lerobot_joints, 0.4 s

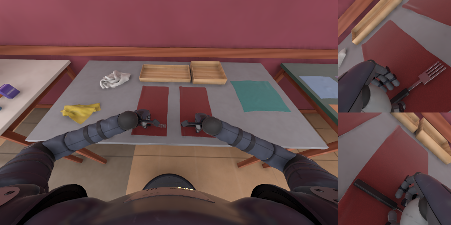R joints 26 43 -57 125 11 -85 68, 442 -160 2, 0 0 -100, 100 -7 0, 15, tips 17 26 107, 17 68 108, 6 44 74, -10 40 66, -22 39 60. L joints 37 44 -64 126 19 -81 63, 448 126 26, 0 0 -100, -99 13 0, 31, tips 15 -24 124, 21 -70 125, 4 -70 125, -13 -70 122, -27 -72 109. Torso joints 684. Base. Head 0 54. Camera 123 0 585, 58 0 -81, 0 -100 0
{"right_j1.pos": 26.4, "right_j2.pos": 43.4, "right_j3.pos": -57.0, "right_j4.pos": 125.3, "right_j5.pos": 11.4, "right_j6.pos": -84.8, "right_j7.pos": 67.9, "right_grip.pos": 16, "right_thumb_x.pos": 17.2, "right_thumb_y.pos": 25.8, "right_thumb_z.pos": 106.8, "right_index_x.pos": 17.2, "right_index_y.pos": 68.0, "right_index_z.pos": 107.5, "right_middle_x.pos": 6.3, "right_middle_y.pos": 43.7, "right_middle_z.pos": 74.1, "right_ring_x.pos": -10.1, "right_ring_y.pos": 40.1, "right_ring_z.pos": 65.9, "right_little_x.pos": -21.6, "right_little_y.pos": 39.3, "right_little_z.pos": 59.6, "left_j1.pos": 36.8, "left_j2.pos": 43.6, "left_j3.pos": -64.2, "left_j4.pos": 125.6, "left_j5.pos": 19.1, "left_j6.pos": -81.2, "left_j7.pos": 63.1, "left_grip.pos": 32, "left_thumb_x.pos": 15.1, "left_thumb_y.pos": -23.9, "left_thumb_z.pos": 124.2, "left_index_x.pos": 21.1, "left_index_y.pos": -69.8, "left_index_z.pos": 125.4, "left_middle_x.pos": 3.9, "left_middle_y.pos": -69.9, "left_middle_z.pos": 125.2, "left_ring_x.pos": -12.7, "left_ring_y.pos": -70.4, "left_ring_z.pos": 121.6, "left_little_x.pos": -27.3, "left_little_y.pos": -72.4, "left_little_z.pos": 109.4, "t1.pos": 683.5, "forward.pos": 0.0, "left.pos": 0.0, "turn_left.pos": 0.0, "pan.pos": 0.0, "tilt.pos": 54.4}

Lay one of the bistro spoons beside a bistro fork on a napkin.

{"right_j1.pos": 28.2, "right_j2.pos": 43.9, "right_j3.pos": -55.3, "right_j4.pos": 127.8, "right_j5.pos": 14.2, "right_j6.pos": -87.9, "right_j7.pos": 67.1, "right_grip.pos": 16, "right_thumb_x.pos": 17.1, "right_thumb_y.pos": 25.2, "right_thumb_z.pos": 106.6, "right_index_x.pos": 17.7, "right_index_y.pos": 67.5, "right_index_z.pos": 107.5, "right_middle_x.pos": 6.3, "right_middle_y.pos": 43.9, "right_middle_z.pos": 74.1, "right_ring_x.pos": -10.2, "right_ring_y.pos": 40.0, "right_ring_z.pos": 66.1, "right_little_x.pos": -21.0, "right_little_y.pos": 39.5, "right_little_z.pos": 59.0, "left_j1.pos": 39.5, "left_j2.pos": 44.4, "left_j3.pos": -63.4, "left_j4.pos": 127.8, "left_j5.pos": 22.3, "left_j6.pos": -83.7, "left_j7.pos": 63.1, "left_grip.pos": 32, "left_thumb_x.pos": 15.4, "left_thumb_y.pos": -23.7, "left_thumb_z.pos": 124.6, "left_index_x.pos": 21.4, "left_index_y.pos": -69.6, "left_index_z.pos": 125.7, "left_middle_x.pos": 4.1, "left_middle_y.pos": -69.5, "left_middle_z.pos": 125.4, "left_ring_x.pos": -12.5, "left_ring_y.pos": -69.8, "left_ring_z.pos": 122.0, "left_little_x.pos": -27.4, "left_little_y.pos": -72.0, "left_little_z.pos": 109.5, "t1.pos": 682.9, "forward.pos": 0.0, "left.pos": 0.0, "turn_left.pos": 0.0, "pan.pos": -0.1, "tilt.pos": 54.4}
